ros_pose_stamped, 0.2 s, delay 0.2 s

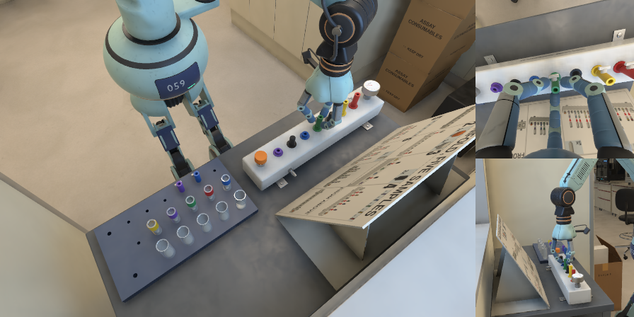R 468 188 78, 0 2 -100, 64 77 1, 20, tips 0 -18 146, 17 9 147, -15 9 146. Base. Camera 746 -203 592, -48 27 -83, 56 83 -5
pose: {position: {x: 0.4682, y: 0.1882, z: 0.0784}, orientation: {x: -0.340, y: -0.941, z: -0.007, w: 0.004}}
gripper: {position: 0.0205}
thumb: {thumb_x: 0.0000, thumb_y: -0.0182, thumb_z: 0.1463}
index: {index_x: 0.0166, index_y: 0.0093, index_z: 0.1467}
middle: {middle_x: -0.0150, middle_y: 0.0090, middle_z: 0.1464}
base: {forward: 0.0000, left: 0.0000, turn_left: 0.000}

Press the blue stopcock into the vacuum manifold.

pose: {position: {x: 0.4683, y: 0.1859, z: 0.0959}, orientation: {x: -0.331, y: -0.943, z: -0.007, w: 0.004}}
gripper: {position: 0.0244}
thumb: {thumb_x: 0.0000, thumb_y: -0.0191, thumb_z: 0.1463}
index: {index_x: 0.0179, index_y: 0.0101, index_z: 0.1469}
middle: {middle_x: -0.0167, middle_y: 0.0102, middle_z: 0.1467}
